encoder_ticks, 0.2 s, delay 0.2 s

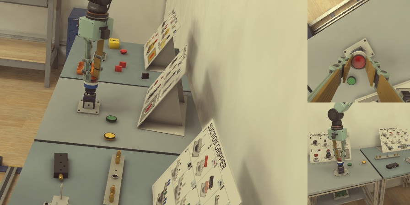R joints 36 40 97 0 43 92, 680 -476 153, 0 0 -100, 79 -61 0, 41. Torso joints 156. Camera -1136 -577 856, 91 -9 -40, -3 -99 14
2460,2504,3149,2046,2542,3093,41,156

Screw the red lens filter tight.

2461,2503,3148,2050,2544,3520,32,156
